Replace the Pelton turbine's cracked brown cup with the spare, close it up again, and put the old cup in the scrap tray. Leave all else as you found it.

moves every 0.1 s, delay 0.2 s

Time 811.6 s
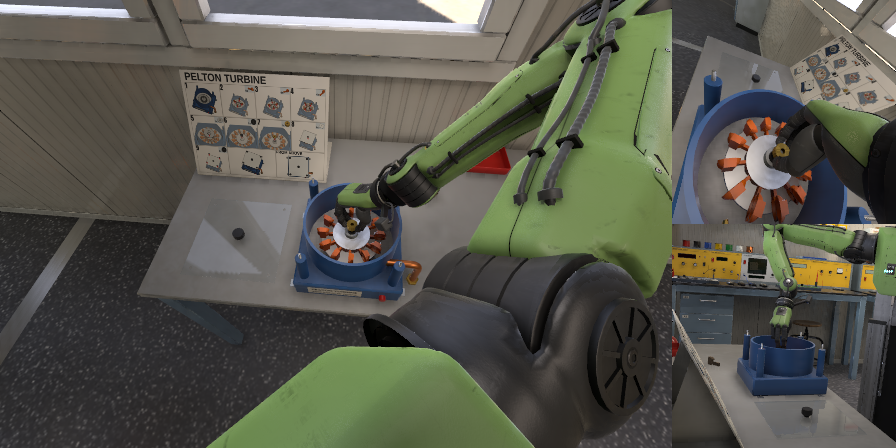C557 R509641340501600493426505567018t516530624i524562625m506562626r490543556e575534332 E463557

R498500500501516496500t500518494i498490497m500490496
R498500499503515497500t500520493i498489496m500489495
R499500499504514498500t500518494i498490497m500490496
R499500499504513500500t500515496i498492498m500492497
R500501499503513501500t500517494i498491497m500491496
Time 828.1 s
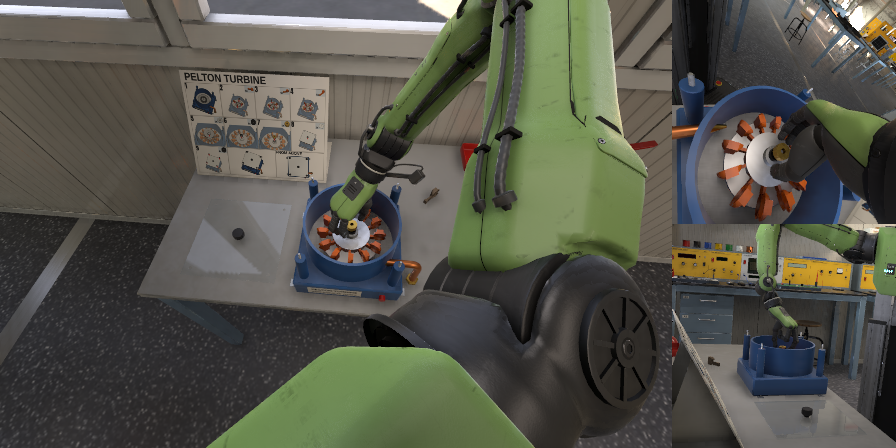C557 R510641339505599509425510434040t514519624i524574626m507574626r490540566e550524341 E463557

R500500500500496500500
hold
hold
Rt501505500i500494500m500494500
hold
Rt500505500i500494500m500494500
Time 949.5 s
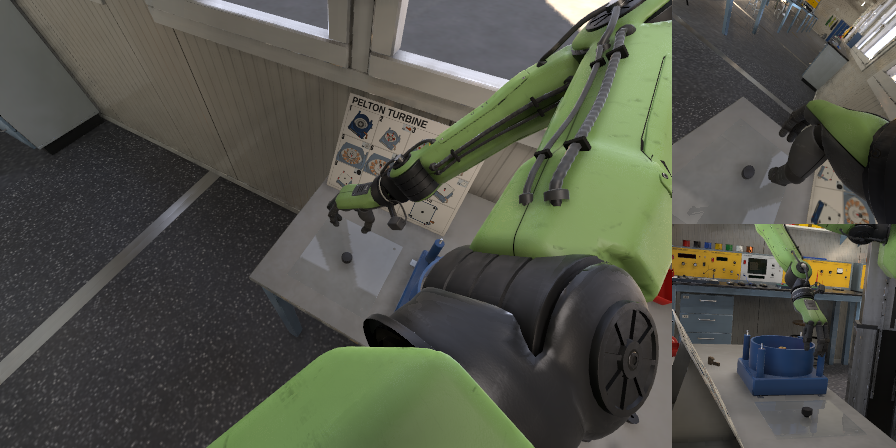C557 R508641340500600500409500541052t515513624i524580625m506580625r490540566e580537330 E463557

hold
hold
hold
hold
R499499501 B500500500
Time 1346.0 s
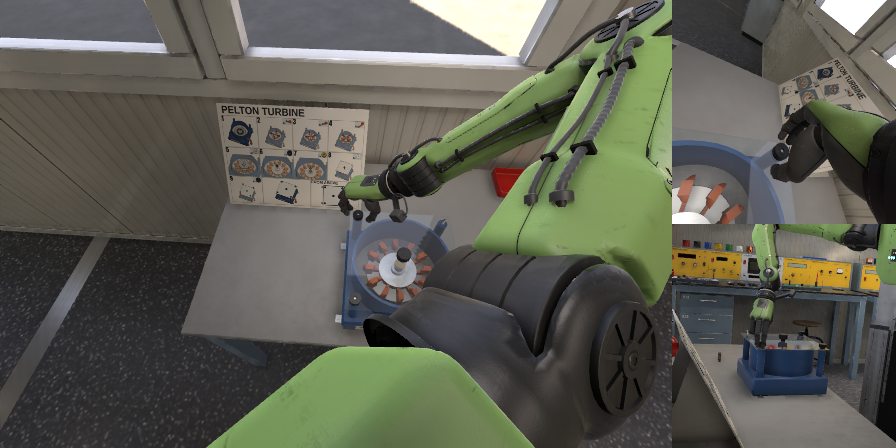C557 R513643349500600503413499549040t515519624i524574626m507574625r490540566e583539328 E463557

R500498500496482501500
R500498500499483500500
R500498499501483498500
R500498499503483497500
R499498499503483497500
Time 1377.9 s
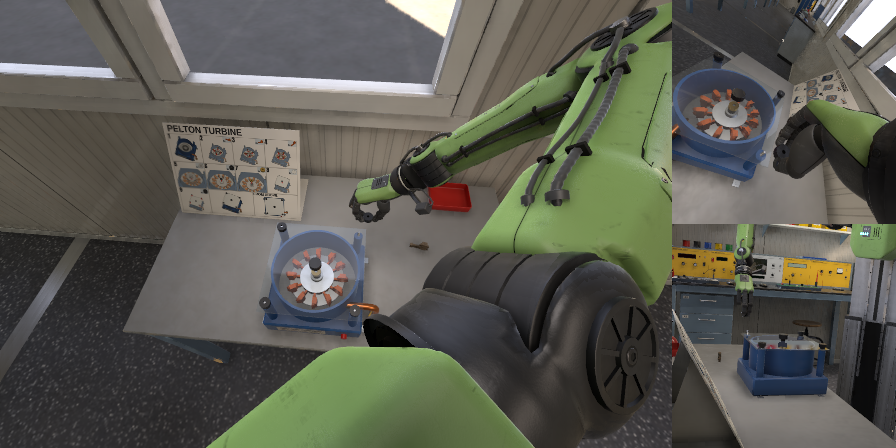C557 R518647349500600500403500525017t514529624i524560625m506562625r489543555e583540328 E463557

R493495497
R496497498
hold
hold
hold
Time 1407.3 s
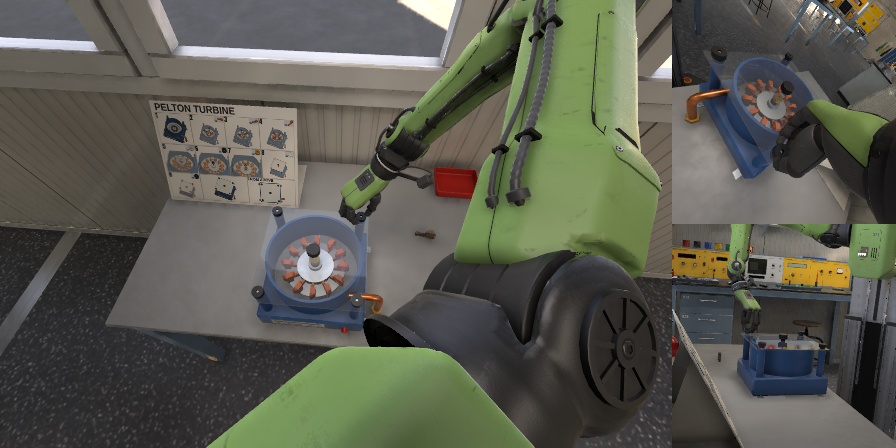C557 R516644348507599508407510466018t515530624i524563625m505562624r490541561e563530338 E463557

R500500501499515503500r500501498
R501500501499515503500
R500501501498515503500
R500501501498516503500t504519494r500501498
R500501501497516503500
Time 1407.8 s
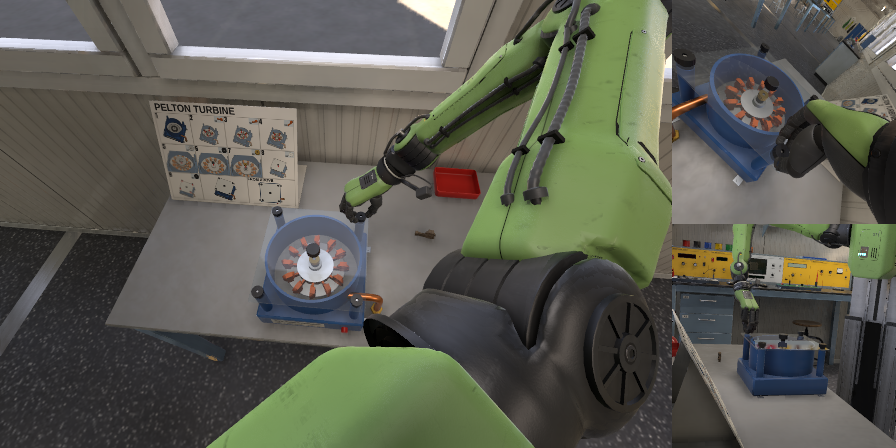C557 R516644348504600504400505494017t514530624i524563625m505563625r490541557e574534333 E463557

R500502500497517503500
R500503500498517503500
R500502500499517502500
R500502500500517500500m501493498r499501500
R500503500501517499500
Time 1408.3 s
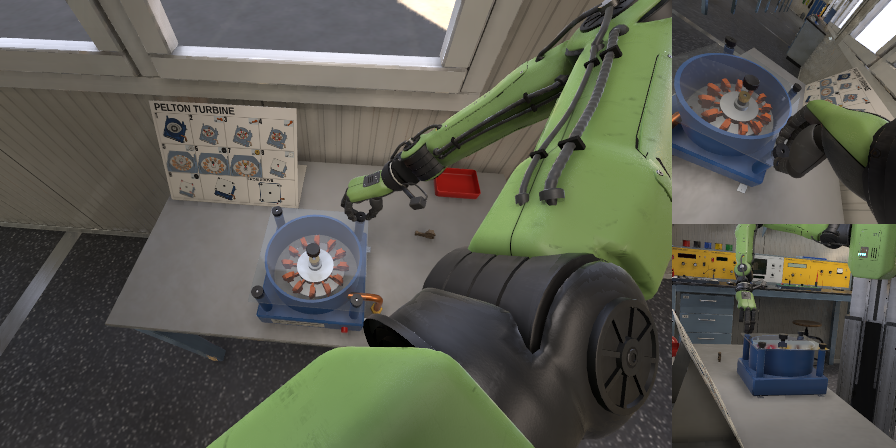C557 R515644348499600499403500524017t514530624i524562625m505562624r490542556e581538329 E463557

R500502500502517499500
R500501500501518499500
R501500500499518500500
R501500501497517500500
R501500501497517500500
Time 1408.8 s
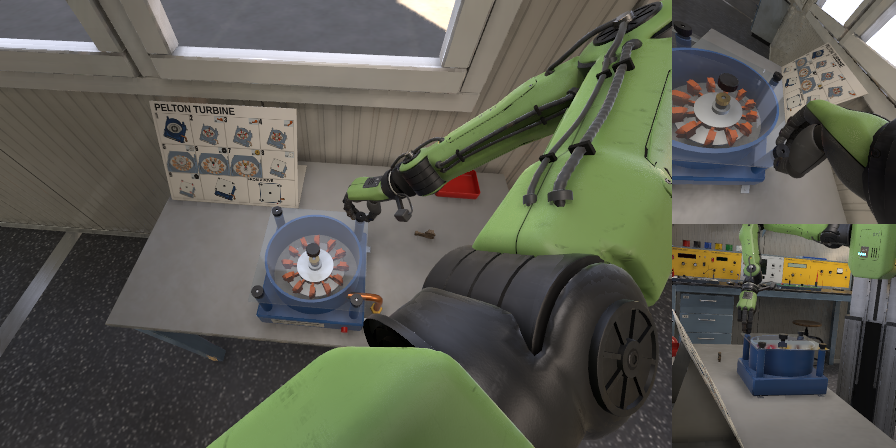C557 R515644349501600501416500554017t514529624i524561625m506562625r489543556e583540328 E463557

R500500501497517499500
R500500501497516498500
R500500501498516497500
R499500500499516497500
R499500500500515498500
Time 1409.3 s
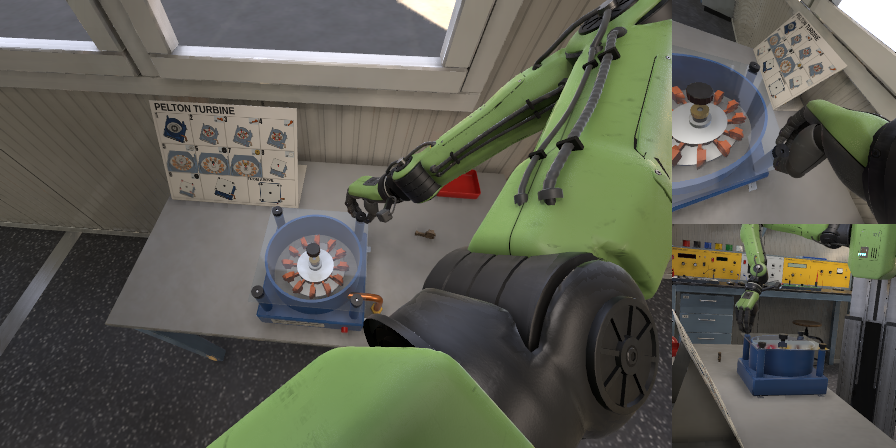C557 R515644349501600495436505576018t515530624i524562625m507562625r489543556e575535333 E463557

R500500500501514499500
R500500500502514500500
R500500499503514500500
R500501499503513501500
R500501499503512502500
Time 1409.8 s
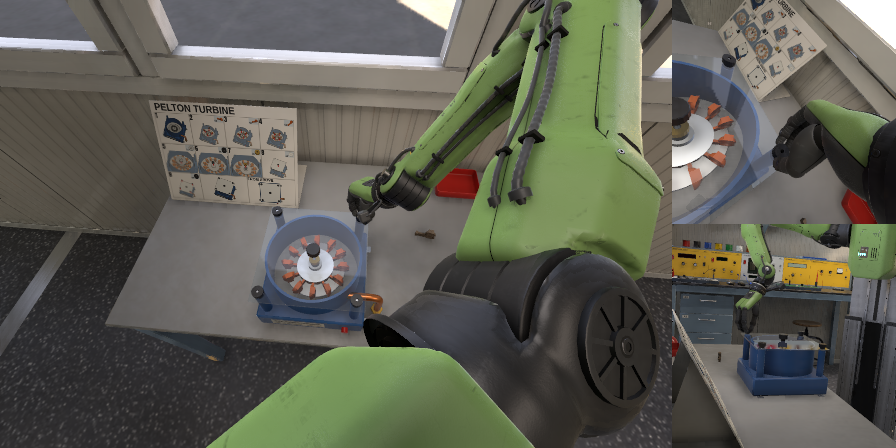C557 R515644349502600496459504591018t515530624i524562625m507562625r489543556e562532339 E463557

hold
hold
R500501500500501500500m499491496
hold
hold
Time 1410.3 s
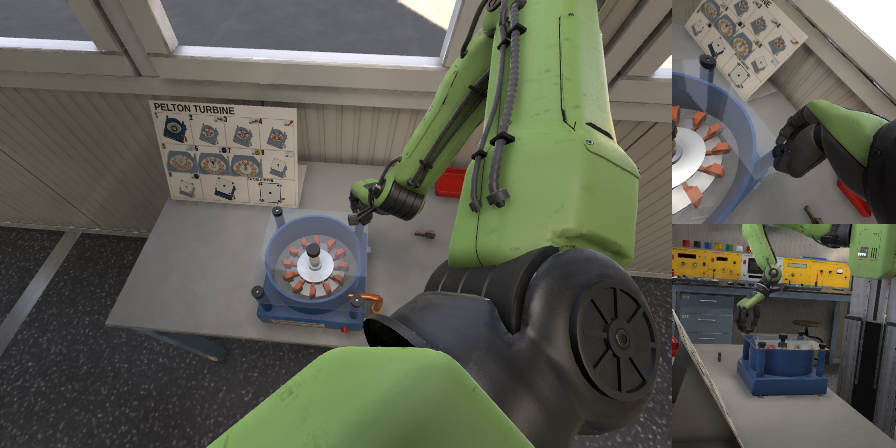C557 R515644349500600500472500596017t514530624i524562625m507562625r489543556e555532341 E463557

R500500500t503515496i499493498m500494498
Rt501505499i500498499m500498499
Rt500499500i500501500m500501500
Rt500498500i500502500m500502500
Rt500497500i500503500m500503500
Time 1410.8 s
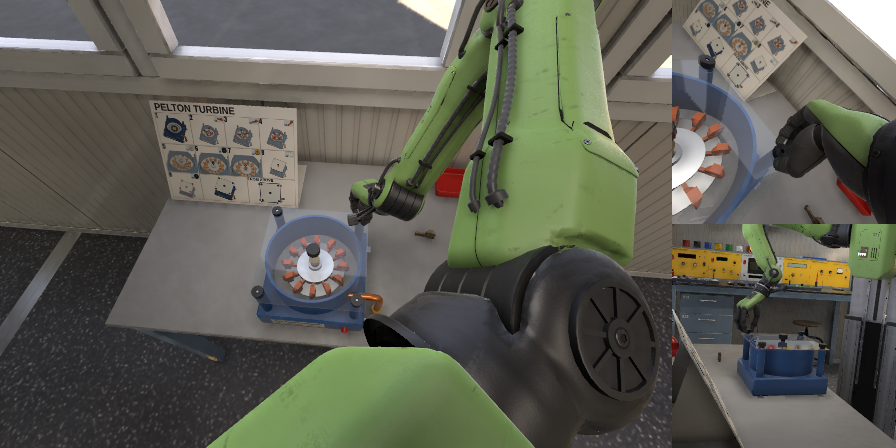C557 R515644349500600500472500596020t514528624i524563625m506563625r489543556e555532341 E463557

Rt500496500i500504500m500504500
Rt500491500i500510500m500510500r500498504
Rt501493500r501497506
Rt501496500r501498507
Rr500499506
R499500500500499500500r500500504
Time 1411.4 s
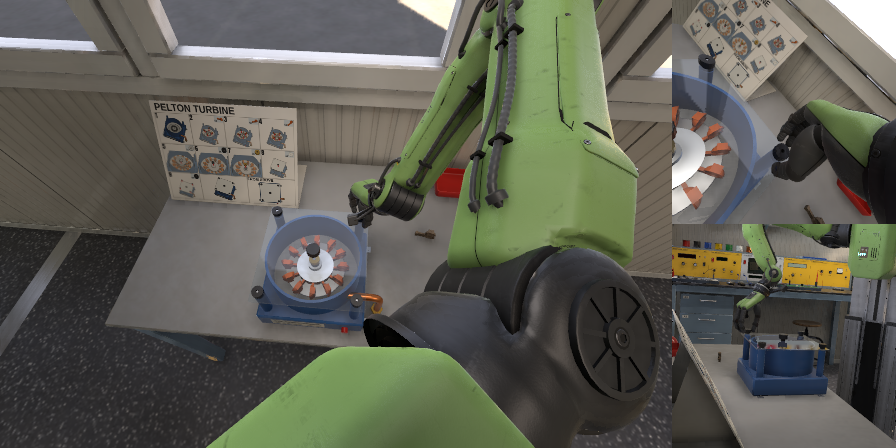C557 R515644349500600500472500596039t515520624i524573625m506574625r490541560e555532341 E463557

R499500500498495499500
R500500500497490498500r500500501
R501500500497487498500r500500501
R501499501497486499500
R500499501498486500500
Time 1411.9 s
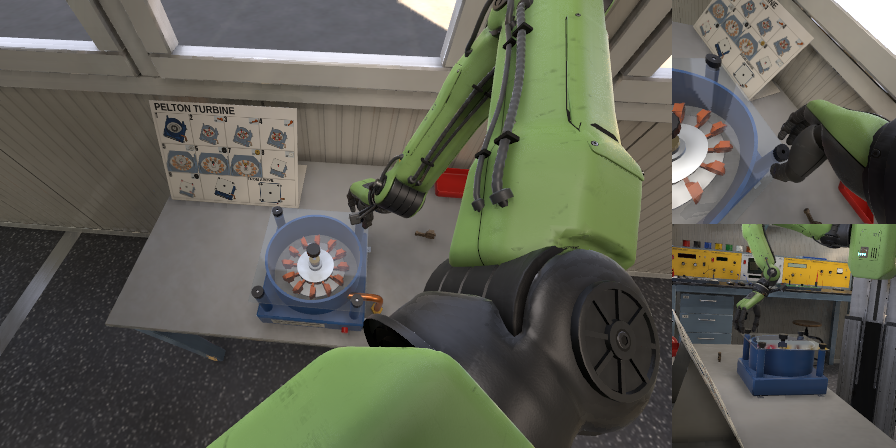C557 R515644349502600497463504593040t515520624i524574625m506574625r490540565e561532339 E463557

R500499501498486501500
R500500500499485502500
R501500500500485502500
R501500499501484502500
R500500499502484502500
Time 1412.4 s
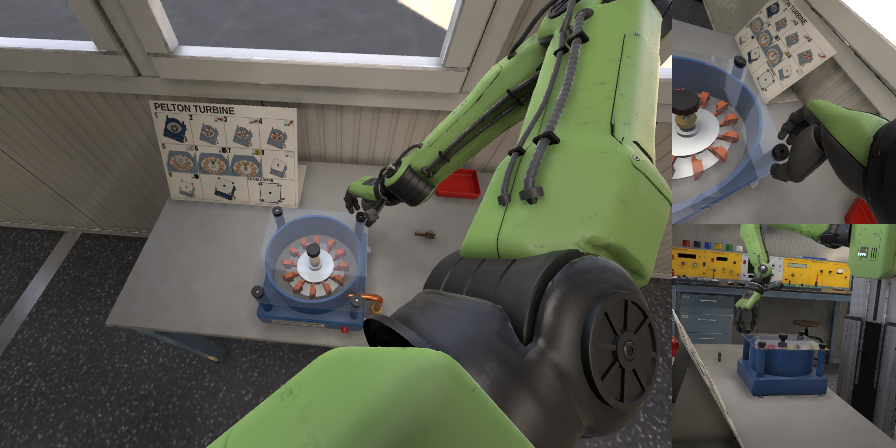C557 R515644349502600495440506580040t515520624i524574625m506574625r490540566e575535333 E463557

R499500499503483502500
R499501500504483501500
R499501500504483500500
R500502500502483500500
R500501500500483501500
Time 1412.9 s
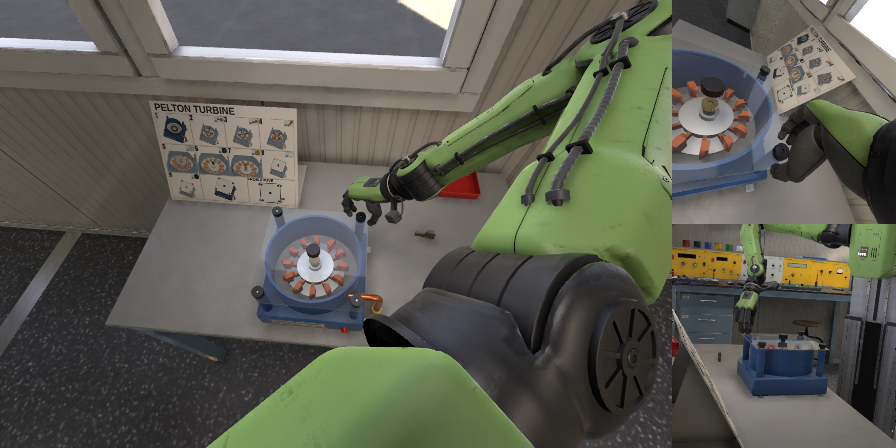C557 R515645348500600500418500558040t515520624i524574625m506574625r490540566e583540328 E463557

R500500501498483501500
R500499500498483501500
R500499500499483500500
R500499499500483499500
R499499499501483498500
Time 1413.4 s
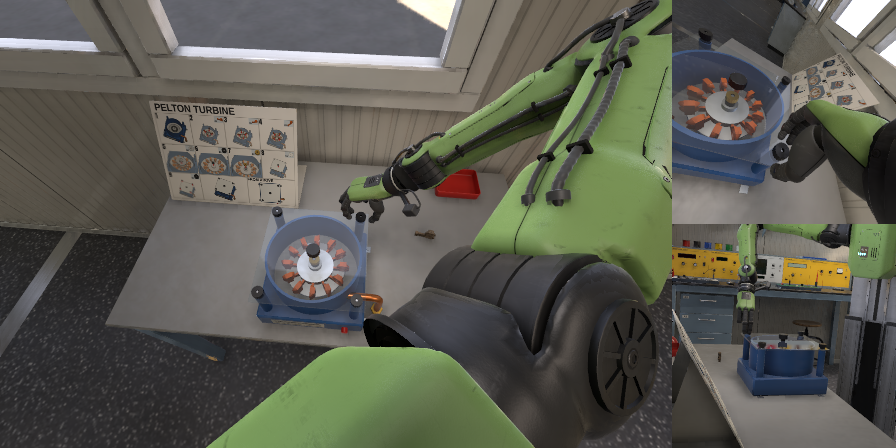C557 R515645348499600499404499529040t515520624i524574625m506574625r490540566e581538329 E463557

R499499499502483497500
R499498500503484497500
R500498500503484497500
R500499499502484497500
R499500499502485497500
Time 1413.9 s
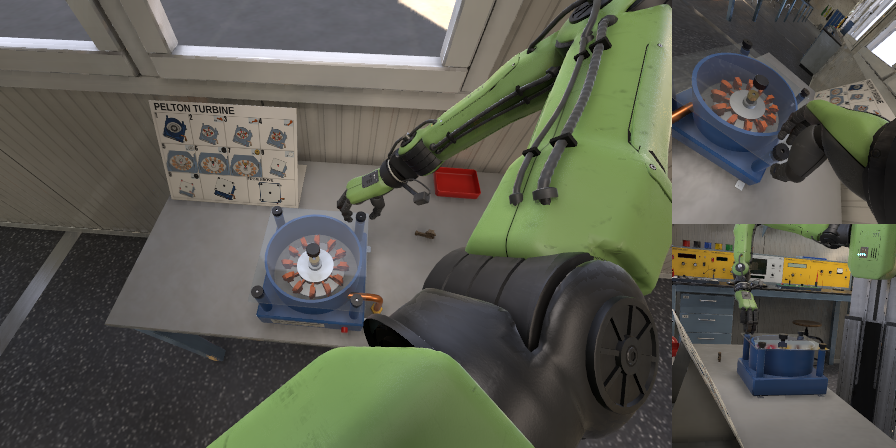C557 R515644348503600503400503499040t515520624i524574625m506574625r490540566e574534333 E463557

R499500500502486497500
R499500499501486497500
R500500499500486498500
R499499500500487498500
R499499500500488498500
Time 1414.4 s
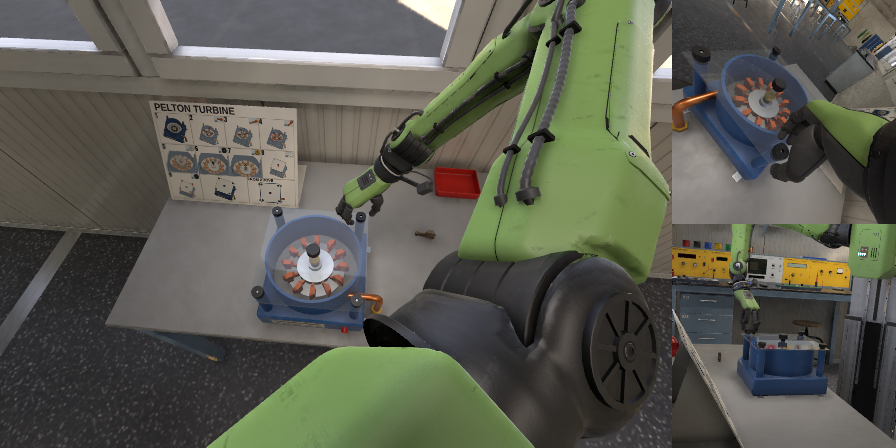C557 R516644348507599507404509472040t515520624i524574625m506574625r490540566e565530337 E463557

R499500500500493499500
hold
hold
R500499499t500504500i499496500m501496500
Ri499495500
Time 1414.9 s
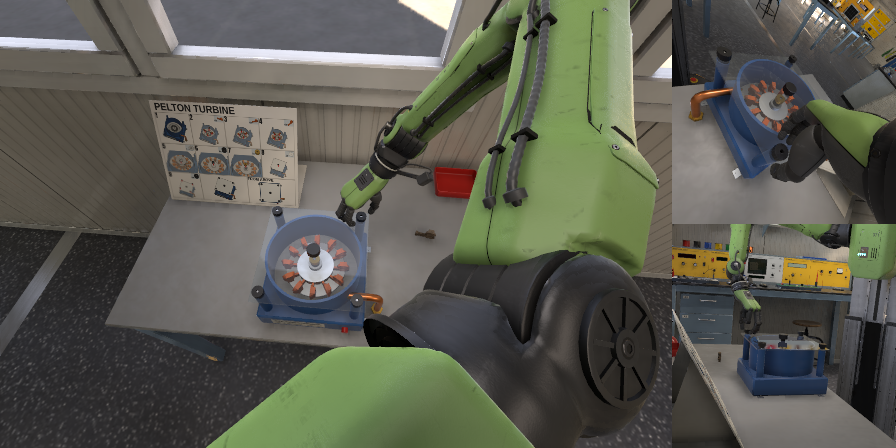C557 R516644348508599509409510460040t515520624i524574625m506574625r490540566e561529338 E463557

Rt500504500i500495500m500496500
Rt500503500i500495500m500496500
Rt500503500i500495500m500496500
Rt500503500i500495500m500496500
Rt500503500i500495500m500496500
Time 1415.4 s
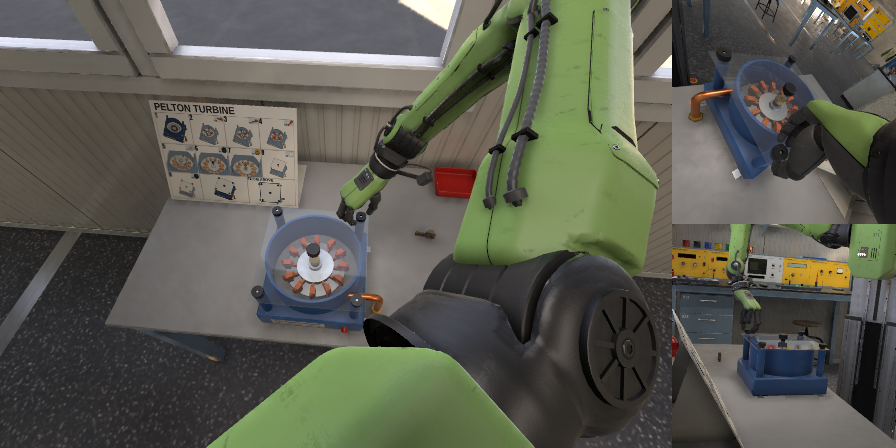C557 R516644348508599508409510460029t515524624i524567625m506569625r490540566e561529338 E463557

Rt500503500i500495500m500496500
Rt500504500i500500499m500496500
Rt500499500i500501499m500496500
Ri500501500m500495500
R500500500500505500500t500505499i499496500m500499499
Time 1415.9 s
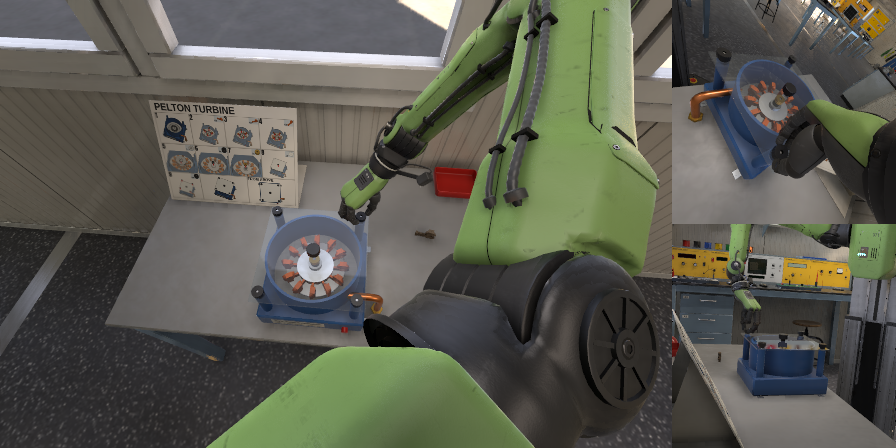C557 R516644348508599508409510460021t515527624i524564625m506563625r490540566e561529339 E463557

R501500500500510501500t501514497i499493499m500495498r500500497
R502500500500512502500t501518496i499491498m499494497
R501500500500513502500t502515496i499493498r500500497
R500501500499514502500t503515496i498491497m499491496r500500497
R500501500499515503500t503516495i498490497
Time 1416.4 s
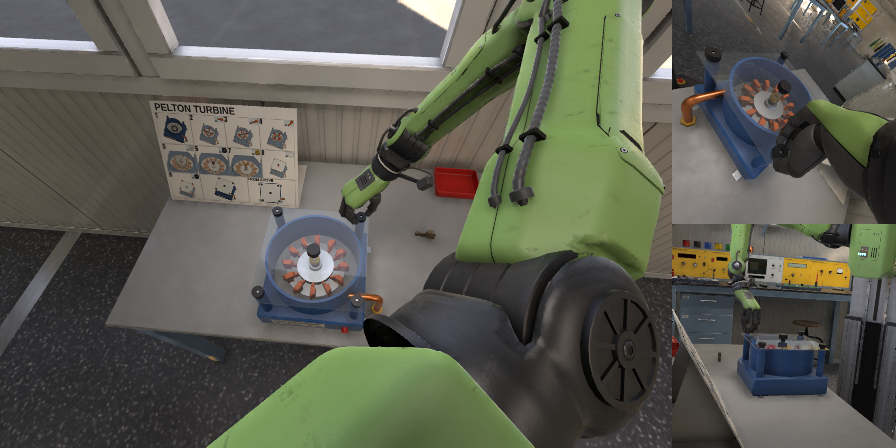C557 R516644348507600507404509472018t514530624i524563626m506563625r490540563e567531336 E463557

R501501500498516503500r500500497
R501501501498516503500t503517495r500501497
R501501501498516503500t503519494i499489496m500490496
R500501501498516503500t503520494i498488496r500501497
R500502501497516503500
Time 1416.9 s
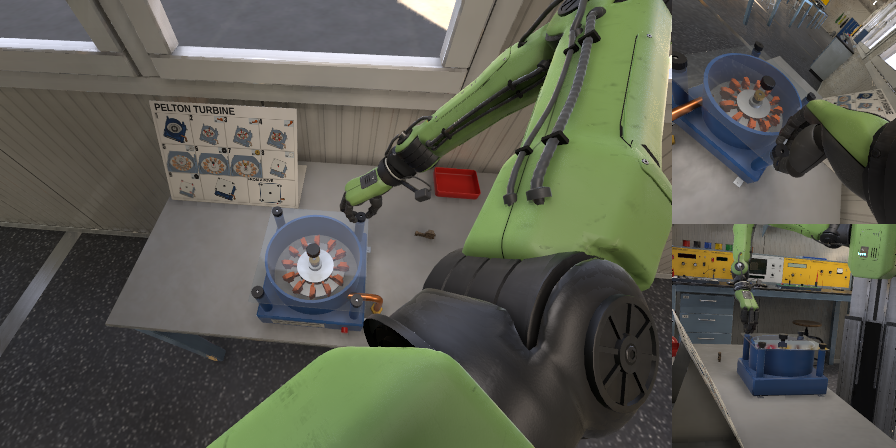C557 R515644348503600503400503500018t515530624i524563626m506562625r490541559e575534333 E463557

R500502501497517503500r500501498
R500503500499517502500
R500503500500517501500
R500502500501518499500
R501502500502518499500t503522493m500493497r500501500
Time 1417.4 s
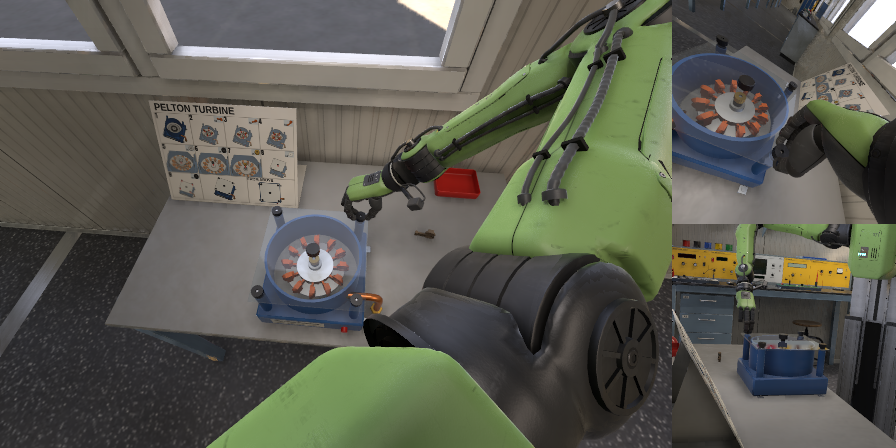C557 R515644349499600499405499530017t515529624i523562625m506560624r490542556e581538329 E463557

R501501500501517499500
R501500500499517500500
R501500500498517500500
R501500500497517500500
R501500501496517499500
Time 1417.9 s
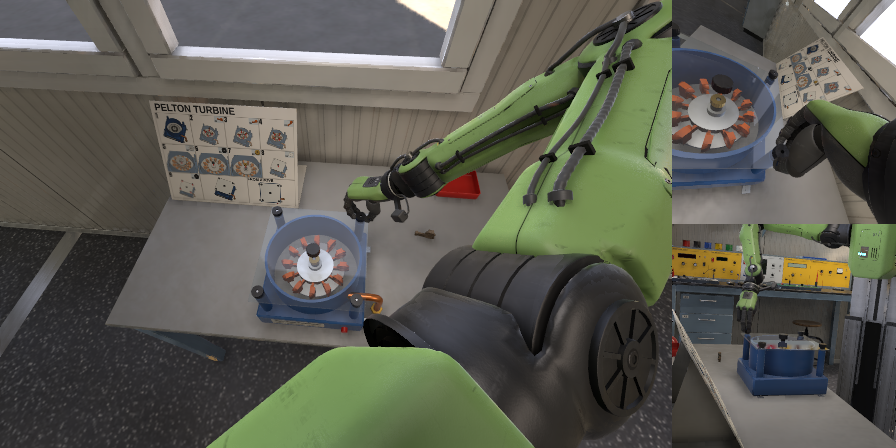C557 R515644349500600500419500559017t514529624i523562625m506561624r490543556e583540328 E463557

R500500501497517498500t503518494i499491497m500494498
R499500500498516497500t503514496i499492498m500495499
R499500500499516497500
R499500500501515498500
R500500499502515498500t502517495i498491497m500494498
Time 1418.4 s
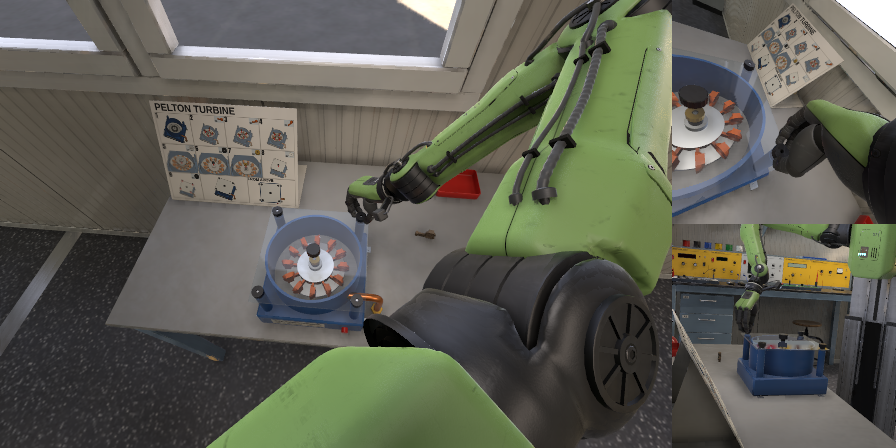C557 R515644349502600494440506580018t515529624i524562625m506561625r490543556e572534334 E463557

R500501499502514499500t502515495i498492497m500495498
R499501499502513500500
R500501499503513502500
R500501499503512502500t502516495
R499501499502507501500t502515496
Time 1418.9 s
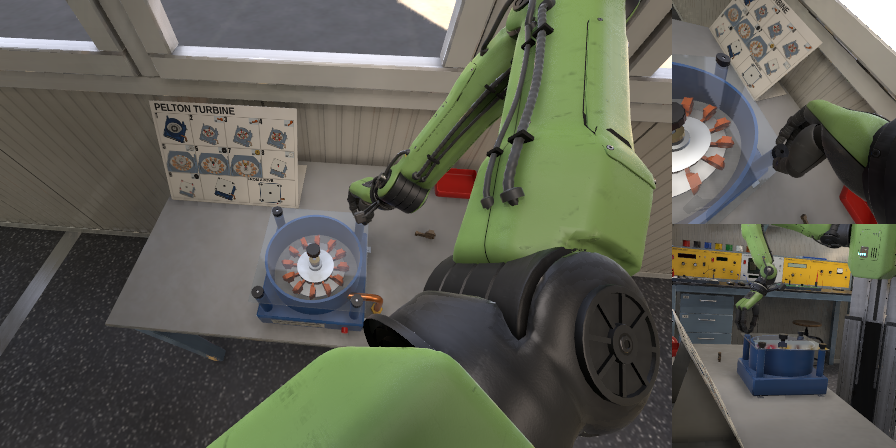C557 R515644349502600497463503593018t515529624i524562625m506561625r490543556e559531340 E463557

hold
Rt503517495i499491497m500494498
Rt504519494i498490497m500493497
Rt503515496i499492498m500494498
Rt501505499i499497499m500498499
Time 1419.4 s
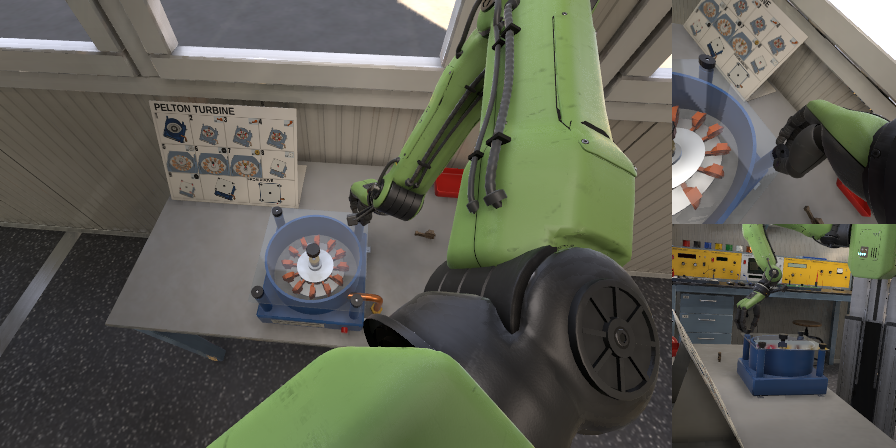C557 R515644349500600500472500596018t514529624i524562625m506561625r490543556e554531341 E463557

Rt500499500i500501500m500501500
Rt500498500i500503500m500502500
Rt500497500i500503500m500503500
Rt500496500i500504500m500504500
Rt501492500i500509500m500512500r500498504
Rt501494500m500509500r500499505
Rr500499505
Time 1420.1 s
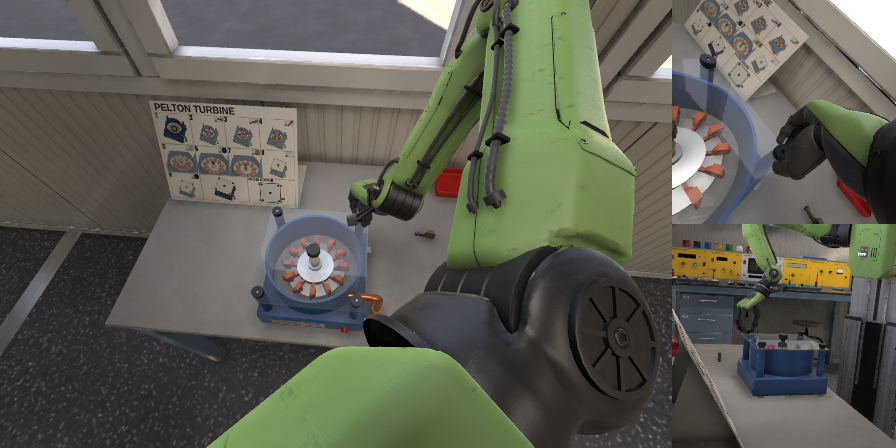C557 R515645349500600500472500596027t514524624i524567625m506566625r490543556e554531341 E463557

Rr500499505
Rr500499504
R500500500499495499500r500499504
R500500500497490498500
R500499501497488499500
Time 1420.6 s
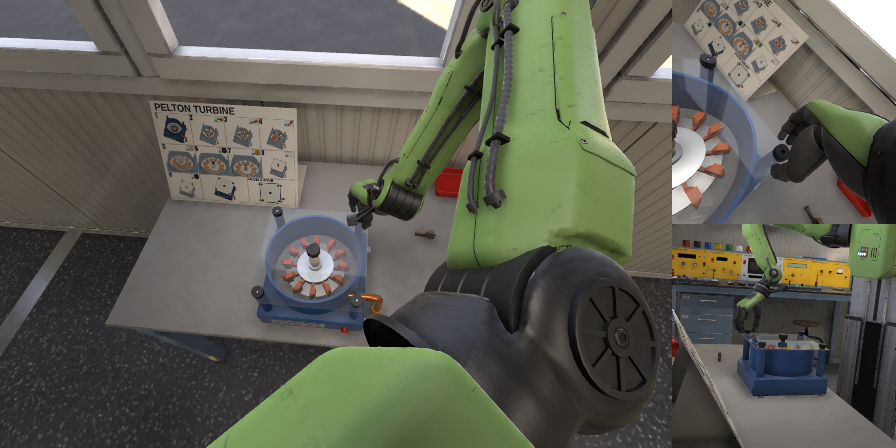C557 R515645349501600499469501595040t515519624i524574625m506574625r490541565e555531341 E463557

R500499501497487499500
R500499501498486500500
R500500500498485501500
R501500499499485502500
R501500500500485503500
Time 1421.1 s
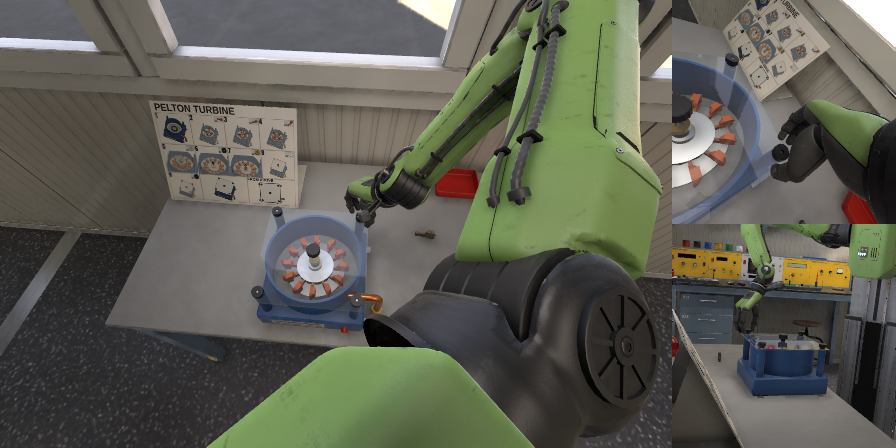C557 R515644349503600494447506584040t515519624i524574625m506574625r490541566e569533336 E463557

R500500499501484503500
R500500499503483503500
R499500499504483502500
R500501499504484501500
R499502499503483500500
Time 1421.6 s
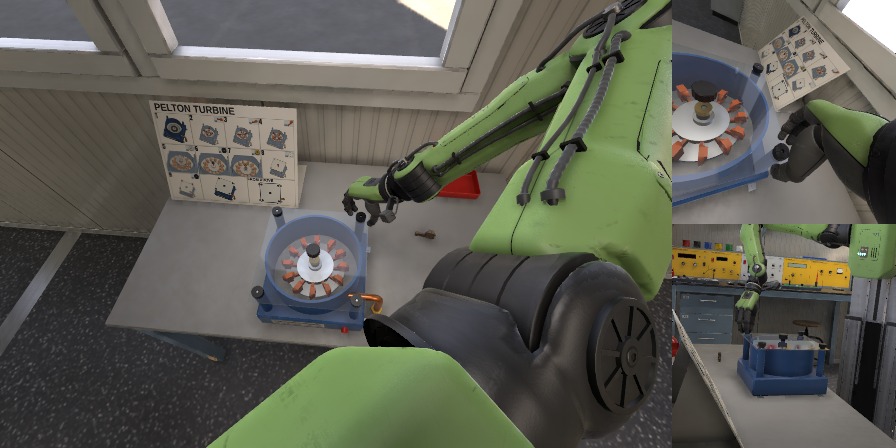C557 R515644348500600498424501565040t515519624i524574625m506574625r490541566e582539328 E463557

R499502500502483499500
R499501501500483500500
R500500501498483501500
R501499500498483501500
R501498500499483500500
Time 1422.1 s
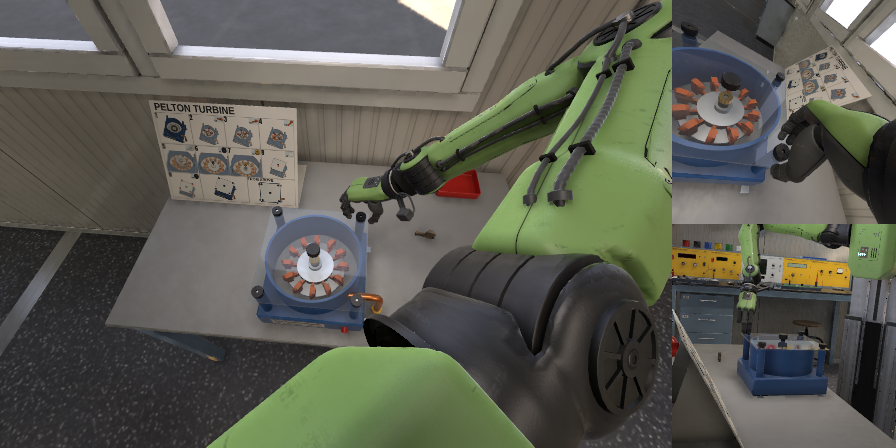C557 R515645348500600500408500539040t515519624i524574625m506574625r490541566e583539328 E463557

R500498499500483499500
R499498499502483498500
R499499499502483497500
R500499500502484497500
R500499500502484497500
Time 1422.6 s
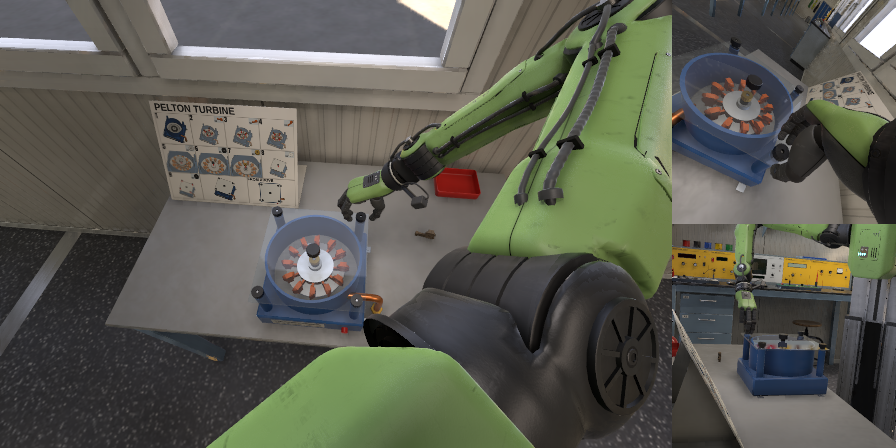C557 R515644348502600501400502508040t515519624i524574625m506574625r490541566e577535332 E463557

R499499499502484497500
R499500499502485497500
R499500500502485497500
R499500500501486498500
R499500499501486498500
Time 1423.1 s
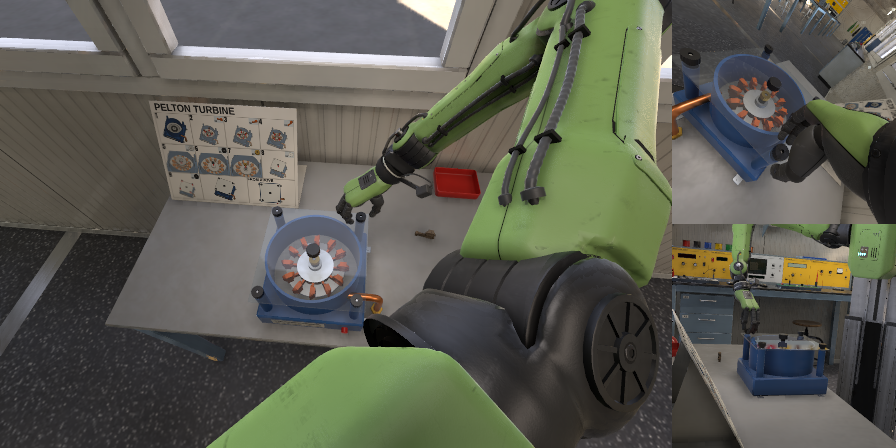C557 R516644348506600506402507479040t515519624i524574625m506574625r490541566e568531336 E463557

R500499500501487498500
R500499500501489498500
R500499500500493499500
hold
R500500500
